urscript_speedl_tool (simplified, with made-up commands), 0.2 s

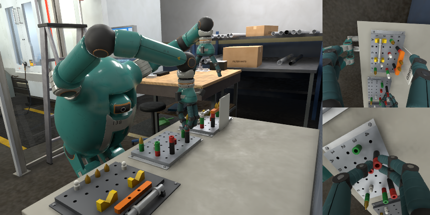R 83 308 825, 0 100 -1, 54 -1 -84, 7, tips 0 -13 145, 12 11 146, -12 11 147. L 217 164 1176, 0 100 0, 82 0 -58, 126, tips 0 75 145, 12 -74 147, -12 -74 147. Base. Camera 390, -1 27 96, 100 4 0

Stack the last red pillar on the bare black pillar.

right: speedl(in_tool([0.001, 0.000, 0.016, 0.00, 0.00, 0.00]), a=5)
right: rq_move(255)
right: set_thumb([0.000, 0.000, 0.000])
right: set_index([0.000, 0.000, 0.000])
right: set_middle([0.000, 0.000, 0.000])
left: speedl(in_tool([0.000, 0.000, 0.000, 0.00, 0.00, 0.00]), a=5)
left: rq_move(0)
left: set_thumb([0.000, 0.000, 0.000])
left: set_index([0.000, 0.000, 0.000])
left: set_middle([0.000, 0.000, 0.000])
set_base([0.000, 0.000, 0.00])
